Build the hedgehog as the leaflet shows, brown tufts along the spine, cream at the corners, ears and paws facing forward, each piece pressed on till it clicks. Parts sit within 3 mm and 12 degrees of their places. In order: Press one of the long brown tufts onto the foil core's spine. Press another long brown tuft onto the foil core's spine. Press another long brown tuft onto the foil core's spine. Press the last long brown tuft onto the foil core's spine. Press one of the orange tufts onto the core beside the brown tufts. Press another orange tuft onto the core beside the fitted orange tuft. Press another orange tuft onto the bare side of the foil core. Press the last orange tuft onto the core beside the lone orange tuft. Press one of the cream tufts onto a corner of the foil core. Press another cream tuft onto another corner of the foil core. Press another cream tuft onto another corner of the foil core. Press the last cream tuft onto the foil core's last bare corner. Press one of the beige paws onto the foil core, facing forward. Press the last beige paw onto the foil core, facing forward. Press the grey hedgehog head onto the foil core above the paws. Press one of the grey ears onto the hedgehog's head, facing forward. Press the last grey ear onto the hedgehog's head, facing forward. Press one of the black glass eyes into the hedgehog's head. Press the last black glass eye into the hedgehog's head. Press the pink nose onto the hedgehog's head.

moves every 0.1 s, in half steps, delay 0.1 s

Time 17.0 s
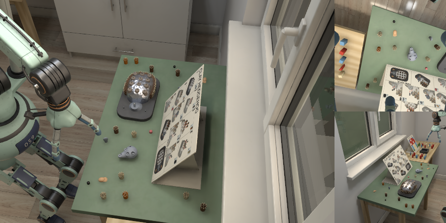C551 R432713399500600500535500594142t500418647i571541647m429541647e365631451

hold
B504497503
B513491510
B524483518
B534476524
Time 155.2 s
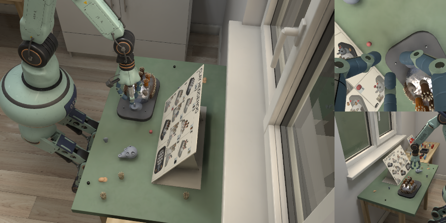C551 R469759472503598481482519596031t500476647i520512646m480512647e410634503

R492504400496530500500
R490508399496530500500
R488510399496530500500t500499500i501501500m499500500
R488508401496530500500
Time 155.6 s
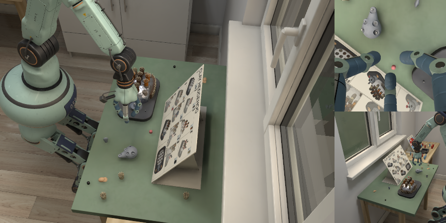C551 R467761450499598480504520598033t500476647i521512647m479512647e416637495

R490504399496532500500t500499500i501501500
R494504398496530500500
R496508400496528500500t500499500m499501500
R496516398496528500500i501500500
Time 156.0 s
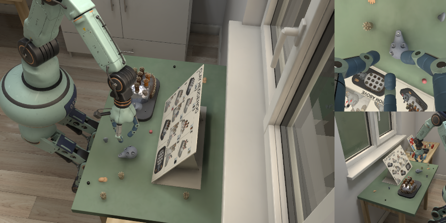C551 R465762428494598480526521594035t500474647i522513647m478512647e421643485

R495524406496526500500
R497550426496524500500
R499576450496524500500
R500578476498520500500
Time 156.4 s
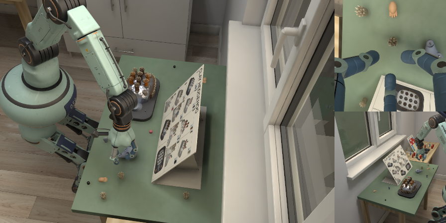C551 R464772411489597480543523587036t500474647i523513647m478513647e429652472

R500564496498514498500
R500542502498508498500
R500526502
R500512500
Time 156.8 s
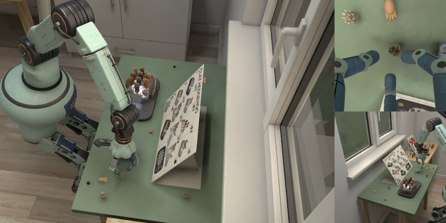C551 R464782411488597480550523584036t500474647i523513647m478513647e433658468

hold
hold
hold
R500508500
R500516500
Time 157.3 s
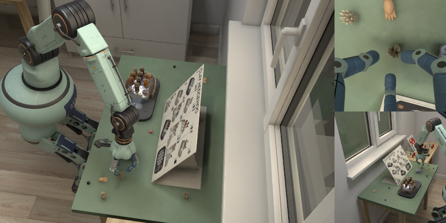C551 R463783411488597480549523584036t500474647i523513647m478513647e433658468

R500528498
R500538496498500500500
R500546496
R500544496
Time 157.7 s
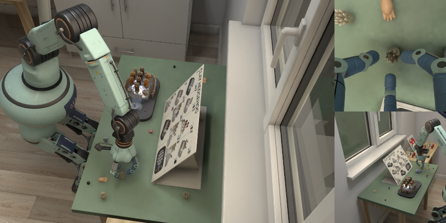C551 R463790410488597479549524584036t500474647i523513647m478513647e436663465

R498532498
R498520498
R498508500500498502500
hold
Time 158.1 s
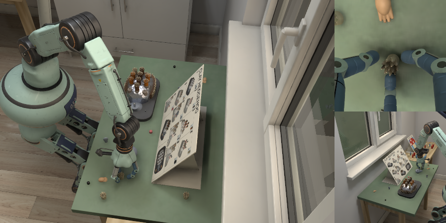C551 R463796409488597479549524584036t500474647i523513647m478513647e438666463

R500502500500500500500
Rt500506500i495498500m505497500
hold
Rt500506500i495498500m505497500
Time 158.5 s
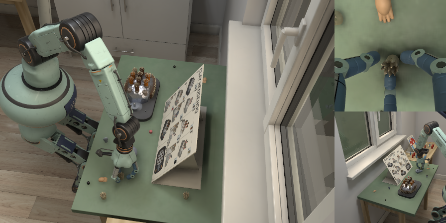C551 R463796410488597479549524584028t500478647i520511647m481511647e438666463

Rt500506500i496497500m505497500
Rt500506500i496497500m505497500
Rt500506500i496497500m505497500
Rt500501500i499500500m505497500
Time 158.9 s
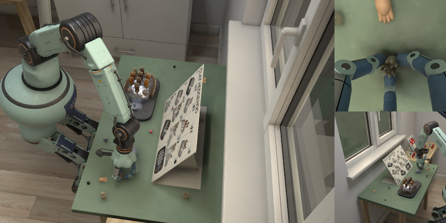C551 R463796410488597479549524584017t500485647i516509647m486508647e438666463

Rt500502499i498499499m502499499
Rt500509495i489494494m510495494
Rt500517491i480488488m518490488
Rt500520488i475485483m523487483
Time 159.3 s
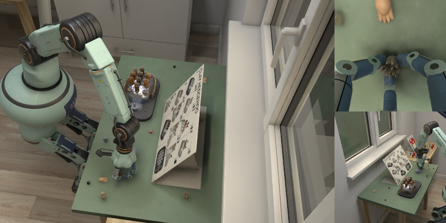C551 R463797410488597479549524584014t500487646i515509646m488507646e438666463

Rt500519490
Rm522488485
Rm522489486
hold
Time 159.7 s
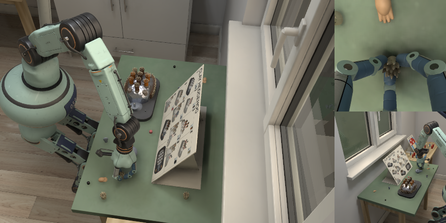C551 R463797410488597479549524584012t500488646i515509646m489506645e438666463

R500498500
R500490500
R498480500
R500464500
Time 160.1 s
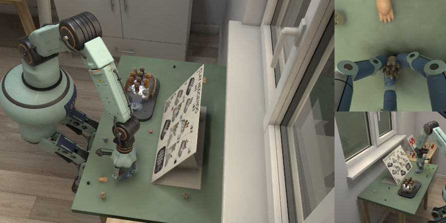C551 R463794410488597479549524584012t500488646i515509646m489506646e437665464

R502448500
R502428504
R501414512
R502420536
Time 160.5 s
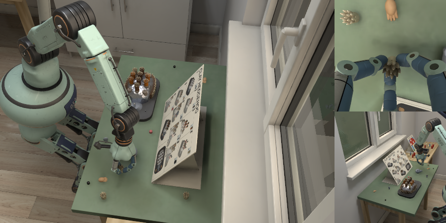C551 R463779411488597479549524584012t500488646i515509646m489506645e431656470

R506434562
R510454579
R511474589t500517491m522490486
R509482594500504500500
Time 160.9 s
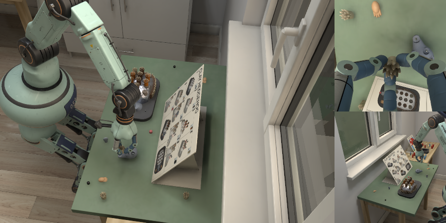C551 R465768427488597479549525584012t500488646i515509646m489506645e426646482

R507484594502508500500
R508482596502510500500
R507480592502510500500
R510482596504512500500
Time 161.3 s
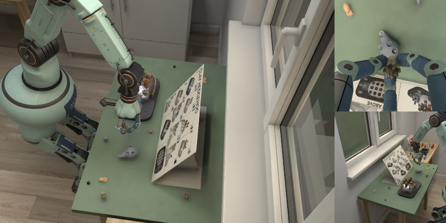C551 R467764448487597479554525580012t500488646i515509646m489507645e422641492

R510484596504514498500
R509484594504514498500
R509482594504512500500
R512484595504512500500
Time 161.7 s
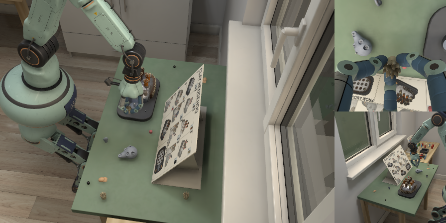C551 R469760469486597482562523575012t500488646i515509646m489507645e418638500

R515490593504514498500
R521496592504514498500
R525500592504514500500t501517491i475484483m523491486
R529500592504514500500
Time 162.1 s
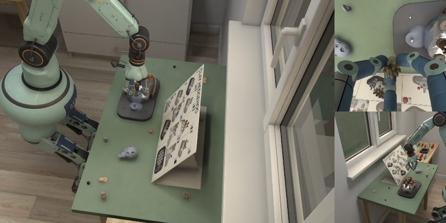C551 R473759490486598484570521568012t500488646i515509646m489507645e419638505

R533498591504514498500
R533500593504512498500
R532500595504512498500
R530502596504512498500
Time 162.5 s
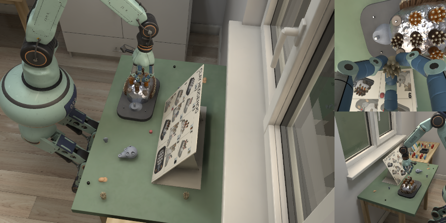C551 R479758510486598487576519562012t500488646i516508647m490508645e423640510

R528506598504510500500t501517491m521490487
R525522588504508500500
R522538576t501516491i473486482m521489487
R515550547502502500500t501516491i473487482
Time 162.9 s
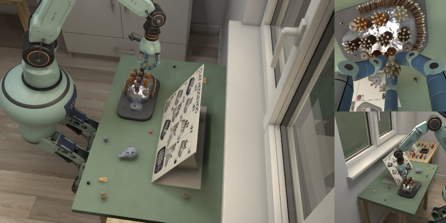C551 R485763530485598489580518557012t500488646i516507647m490508646e431645517

R508556517t501516491m520488487
R502544500t501516491
R500526496t501516491i472487482
R500512498t502516491
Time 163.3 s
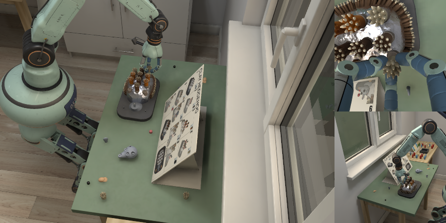C551 R485772532485598490580518557012t500488646i516508647m490508646e436649519

Rt502516491
Rt502516491i473487482m521488486
Rt502516491
Rt502516491i472487482
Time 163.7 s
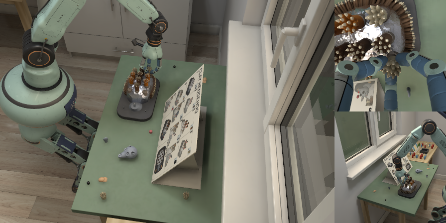C551 R486772532485598490580518557012t500488646i516508646m489507646e436649519

R500498496t502516491
R499498494502500498500t502516491
R499500494t502516491
R502502496t502516491m521490486
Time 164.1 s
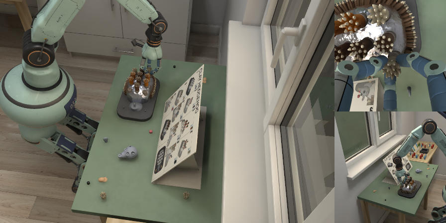C551 R486772531486599491580516557012t500488646i514510646m489506646e436649518

R502502498t502516491
R502504498t502516491i474485481
R500506498t502516491
R500506498t502516491
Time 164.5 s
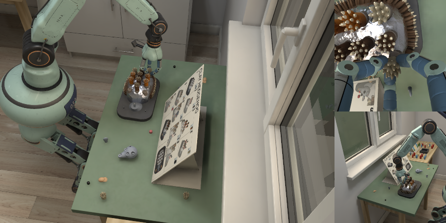C551 R486773530486599491580517557012t500488646i514510646m488506646e436649518

R500506498t502516491m522491487
R500506498t502516491i474485482
R500508498t502516491
R498510498t502516491m522492487
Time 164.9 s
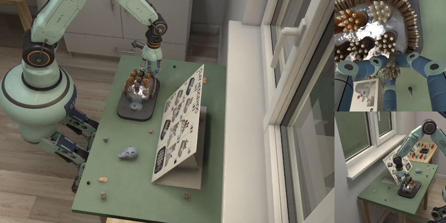C551 R486774530487599491580516557012t500488646i514509646m488506646e437649518

R500500500t502516491
Rt502516491
Rt502516491i475485482
Rt502516491
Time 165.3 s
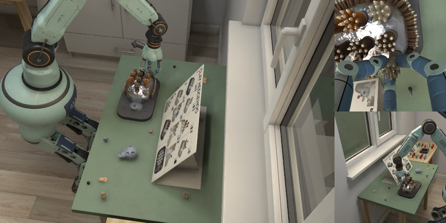C551 R486773530486599491580516557012t500488646i514509646m488506646e437649518

Rt502516491
Rt502516491
R498500498t502516491
Rt502516491i475484482
R498500500t502516491
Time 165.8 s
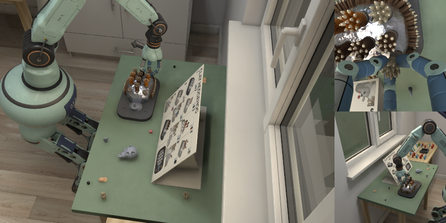C551 R486773530486599491580516557012t500488646i514509646m488506646e436649518

R498498502t502516491m523493486
R498500504t502516491
Rt502515491
R500502500t502515492m522492487
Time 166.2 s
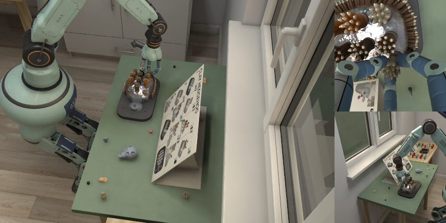C551 R485773530486599491580517557012t500488646i514509646m489507646e436649518

R500504500t502515492
R500506500t502516492
R498506500t502516492
R498508500t502516492
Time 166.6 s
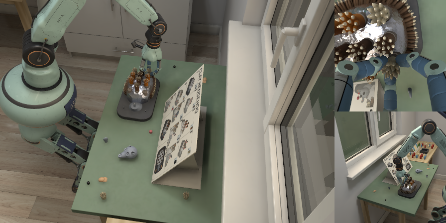C551 R485774531487599491580516557012t500488646i514509646m489507646e437649518

R498510498t502515491
R500510498t502515491
R498508498t502515491
R498508498t502515492
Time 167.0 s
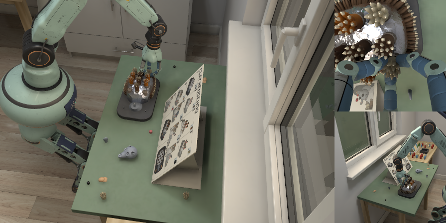C551 R486776531486599491580516557012t500488646i514509646m489507646e438650519

R498510498t502515492
R498510498t502515492
R498498500t502515492
Rt502515492
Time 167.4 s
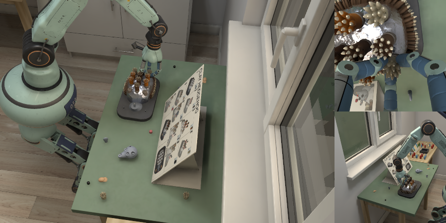C551 R486776531486599490580517557012t500488646i515509646m489507646e438650519

Rt502515492
Rt502515492
Rt502515492
Rt502515492
R498498498t502515492m522492487
Rt502515492
R498496498t502515492
Rt502515492i474485482
R500500500t502515492
Rt502514492
Rt502515492
